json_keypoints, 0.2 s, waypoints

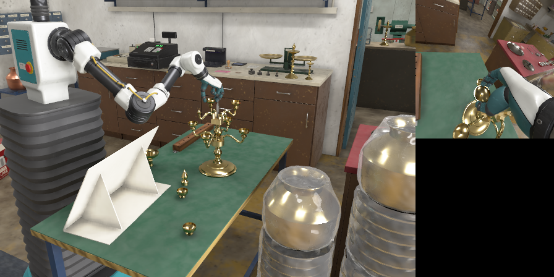R 515 -439 314, 11 18 -98, 86 -51 1, 38, tips 16 19 124, 24 72 125, 7 72 125, -10 43 56, -22 42 51. Base. Camera -714 -1408 740, 72 58 -37, 62 -78 -1
{"arm": {"points": [501.2, -460.5, 430.9, 489.5, -424.3, 313.4, 539.6, -454.0, 313.7], "thumb": [16.0, 18.8, 124.3], "index": [23.9, 72.1, 125.2], "middle": [7.3, 72.1, 125.0], "ring": [-9.7, 43.3, 55.5], "little": [-21.9, 41.8, 50.7]}, "base": [0.0, 0.0, 0.000]}

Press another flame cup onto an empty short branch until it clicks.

{"arm": {"points": [500.6, -462.0, 426.4, 494.0, -429.3, 308.9, 532.4, -452.2, 308.9], "thumb": [16.0, 20.8, 124.3], "index": [24.0, 71.1, 125.3], "middle": [7.2, 71.6, 125.0], "ring": [-9.9, 42.7, 55.6], "little": [-21.6, 41.8, 50.7]}, "base": [-0.1, -0.1, 0.000]}
